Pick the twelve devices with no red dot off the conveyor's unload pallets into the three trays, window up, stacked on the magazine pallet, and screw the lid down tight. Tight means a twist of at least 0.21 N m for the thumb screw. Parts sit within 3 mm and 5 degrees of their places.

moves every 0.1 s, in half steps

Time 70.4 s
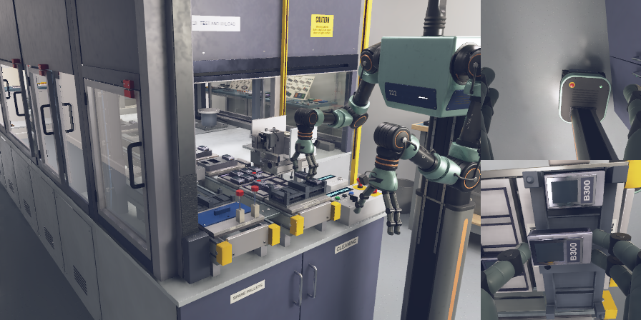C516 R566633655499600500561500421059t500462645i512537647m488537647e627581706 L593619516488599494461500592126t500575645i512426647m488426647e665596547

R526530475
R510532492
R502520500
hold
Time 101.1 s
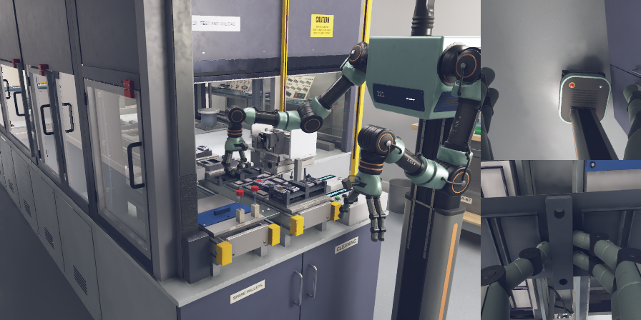C516 R493630655500600500421500438016t500484645i512517646m488517646e570578672 L578619506488599494460500592126t500575645i512426647m488426647e651596537

hold
hold
hold
hold
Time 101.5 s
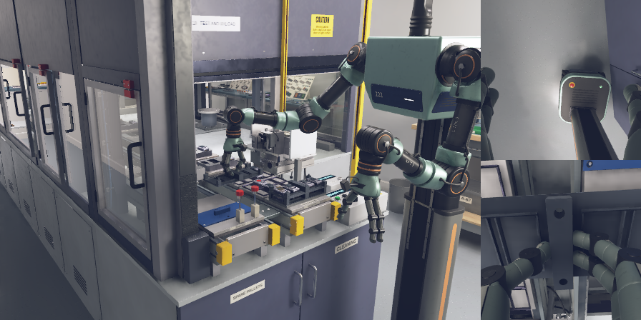C516 R493630655500600500421500438016t500484645i512517646m488517646e570578673 L578619505488599494460500592126t500575645i512426647m488426647e650597537

hold
hold
hold
hold
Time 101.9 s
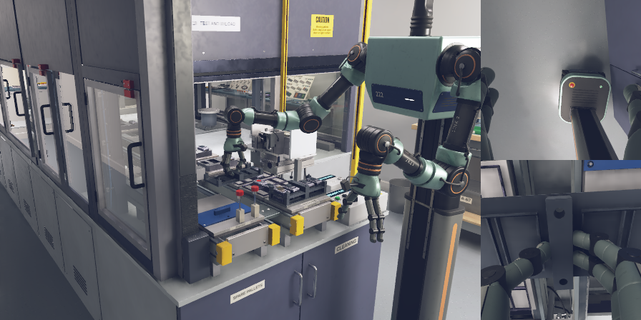C516 R493630655500600500421500438016t500484645i512517646m488517646e570578672 L578620505488599495460500592126t500575645i512426647m488426647e650596537

R527496498
R557496494
R584496492
R599496490
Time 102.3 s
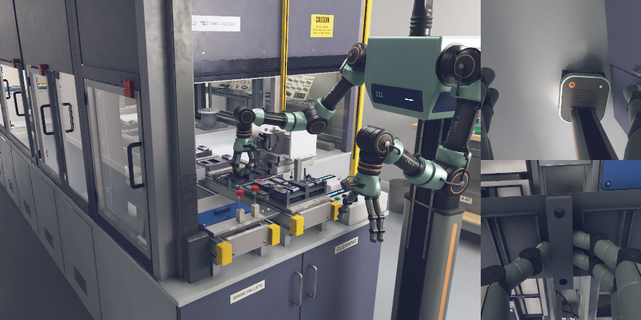C516 R505630654500600500421500438016t500484645i512517646m488517646e578581678 L578619505488599494460500592126t500575645i512426647m488426647e651597537

R603496489
R605496487498500500500
R606498485
R605498487
